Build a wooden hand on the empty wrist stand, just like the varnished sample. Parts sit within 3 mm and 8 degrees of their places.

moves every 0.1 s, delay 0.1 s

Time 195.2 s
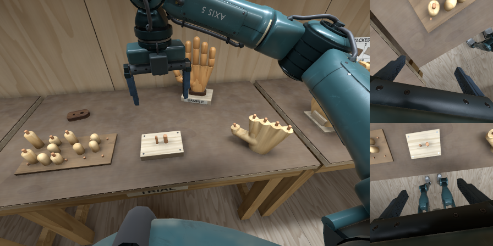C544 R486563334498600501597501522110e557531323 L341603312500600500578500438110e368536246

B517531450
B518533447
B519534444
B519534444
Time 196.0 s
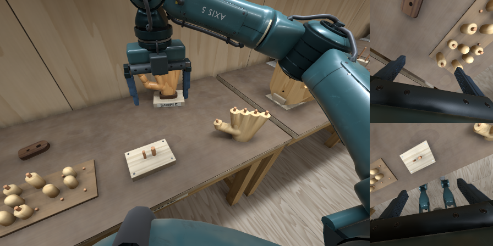C544 R486564334498600501597501522110e557531323 L341603312500600500578500438110e368535246

B515528455
B513525460
B511521466
B508516474
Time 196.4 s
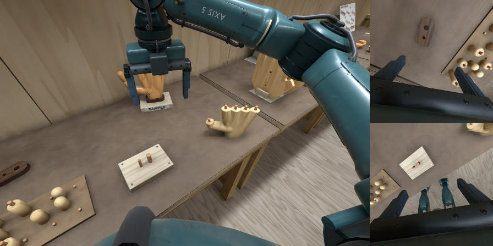C544 R486564334498600501597501522110e557531323 L341603312500600500578500438110e368535245

B506511481
B504506489
hold
hold
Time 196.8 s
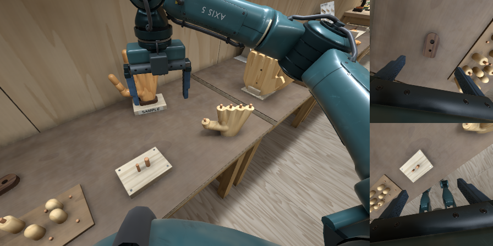C544 R486564334498600501597501522110e557531323 L341603312500600500578500438110e369535243

hold
hold
hold
R507503505500505500460e508496499 L500509500500500500475
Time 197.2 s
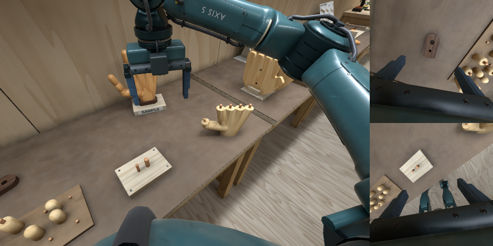C544 R486564334498600501597501522110e557531324 L341603312500600500578500438110e369536243

R514506509500511500460e515492498 L500520500
R519507513500515500460e521488496 L500533500
R521508515500517500466e521491496 L500543499
R523509516500518500500e521499497 L499547499
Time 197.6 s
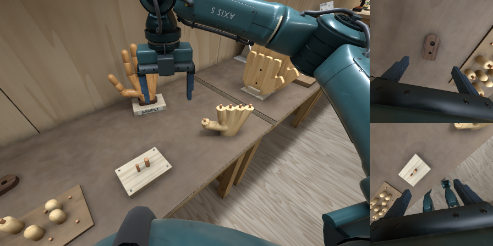C544 R492566339499600502600501505086e565527322 L341614312500600500578500438086e369540245

R523509515500519500500 L499545500
R523509515500518500500 L500534500
R523509516500518500500 L501522500
R523508516500518500500 L500510500
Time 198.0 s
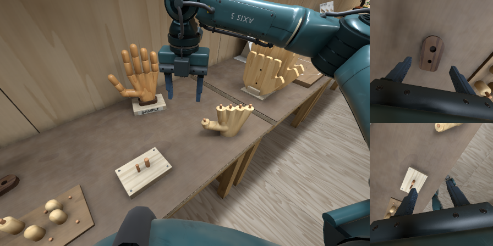C544 R503570345499600502597501477065e574530321 L341631311500600500578500438085e371547249

R523508516500518500500
R523508515500518500500
R523509515500518500500
R522509516500518500500
